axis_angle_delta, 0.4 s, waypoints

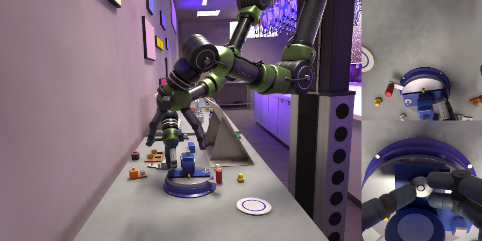R 565 75 66, 1 5 -100, -9 -99 -5, 10, tips 0 -14 130, 12 13 131, -12 13 131. L 600 320 233, 0 0 -100, 86 -50 0, 126, tips 0 75 145, 12 -74 147, -12 -74 147. Base. Camera 743 989 415, -23 -96 -18, -97 24 -4

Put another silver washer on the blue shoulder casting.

right position: 0.1 0.0 -0.8; rotation: 0.10 -0.11 0.99 0.3; gripper: 0.0; thumb: 0.0 0.4 -0.2; index: 0.0 -0.3 -0.1; middle: 0.0 -0.3 -0.2
left position: 0.0 0.0 0.0; rotation: 0.50 -0.07 -0.86 0.2
base: 0.0 0.0 0.0
